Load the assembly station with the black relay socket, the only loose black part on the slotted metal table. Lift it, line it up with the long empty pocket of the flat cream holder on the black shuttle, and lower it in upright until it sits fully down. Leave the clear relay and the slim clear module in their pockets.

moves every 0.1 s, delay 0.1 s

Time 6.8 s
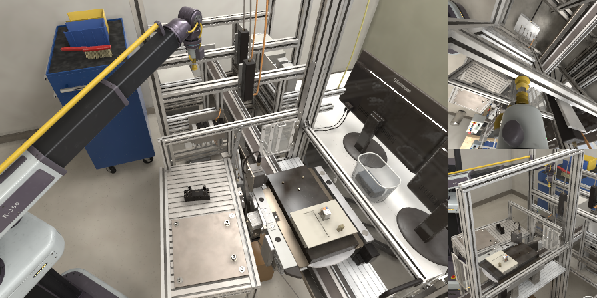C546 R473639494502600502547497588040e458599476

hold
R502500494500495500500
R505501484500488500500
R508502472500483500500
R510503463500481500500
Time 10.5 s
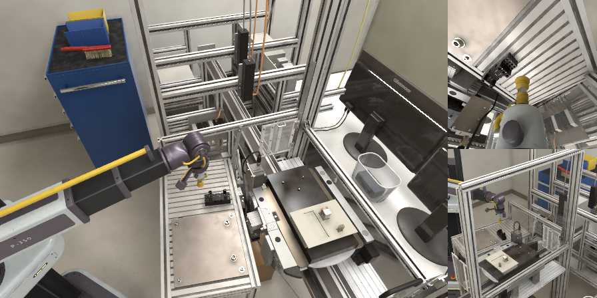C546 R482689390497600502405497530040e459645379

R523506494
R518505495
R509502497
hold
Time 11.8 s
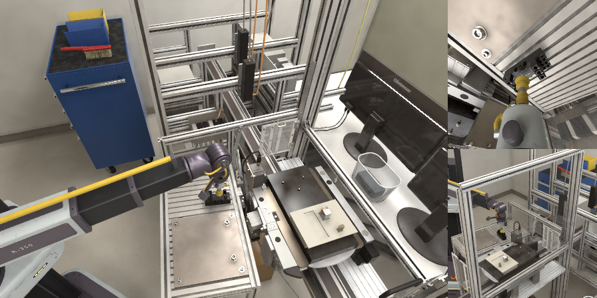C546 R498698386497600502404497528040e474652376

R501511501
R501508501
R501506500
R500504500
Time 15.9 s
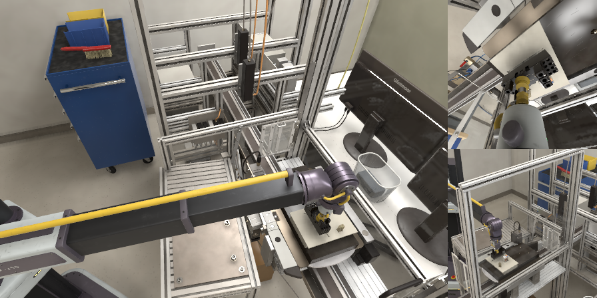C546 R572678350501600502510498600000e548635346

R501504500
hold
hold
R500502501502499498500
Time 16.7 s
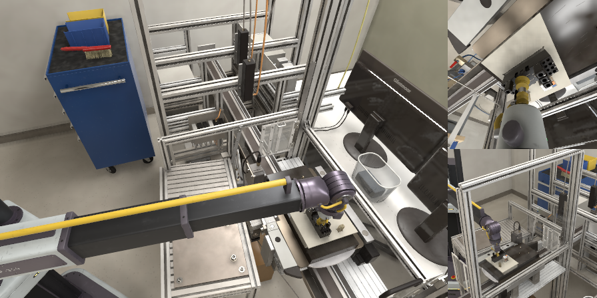C546 R573682350506599508509492599000e546638344

hold
R500501498
R499501498
R499502498498500502500
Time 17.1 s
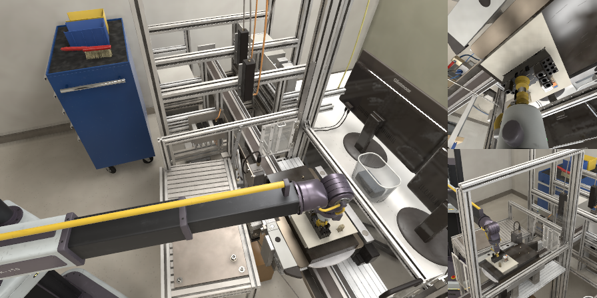C546 R573683349507599509509490599000e545639343

R500502500497500503500
R501503501496500505500
R501503501496500505500
R501502501497500503500
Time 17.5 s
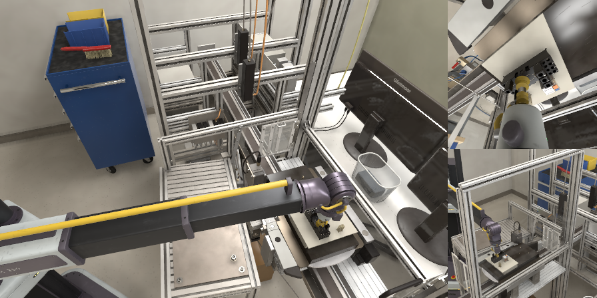C546 R573684350502600505509495599000e547640345

hold
hold
R500501500500500500530
hold
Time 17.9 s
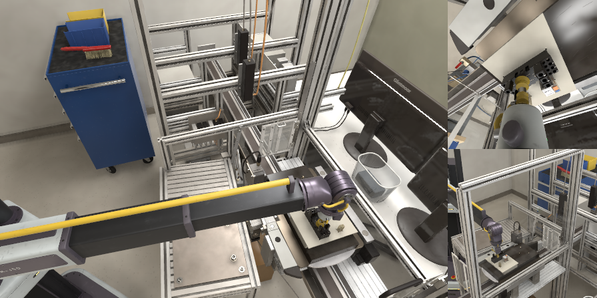C546 R573685350501600503509497600000e549640346

hold
hold
hold
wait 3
R500498500
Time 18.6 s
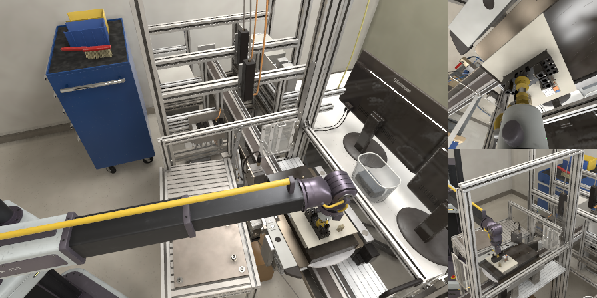C546 R573685350501600503509497600040e549641346

R500496500
R500493501
R500489502
R499481503
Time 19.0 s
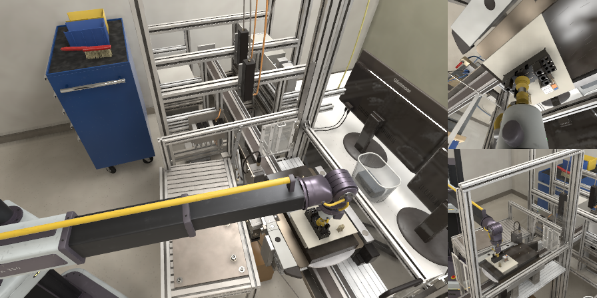C546 R573683350501600503509497600040e549639346

R499472503
R499466503
R500463501
R500466500
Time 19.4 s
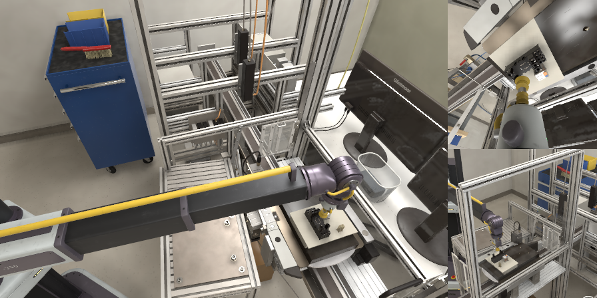C546 R573671351501600503509497600040e549630347

R500470500
R500480501
R500490501
R500498500
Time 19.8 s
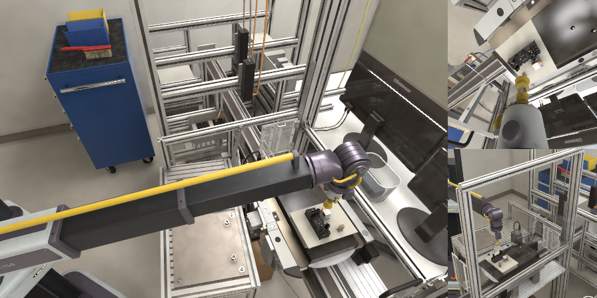C546 R573660351501600503509497600040e549619347

hold
hold
hold
hold
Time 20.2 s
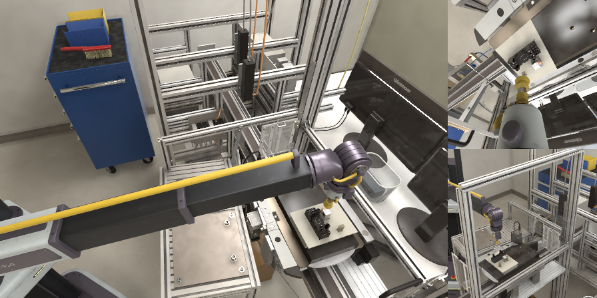C546 R573660351501600503509497600040e549618347

hold
hold
hold
hold
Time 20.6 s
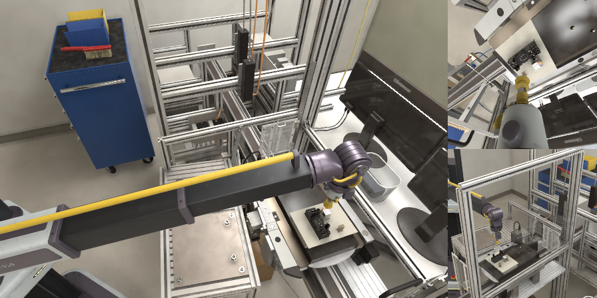C546 R573660351501600503509497600040e549618347

done
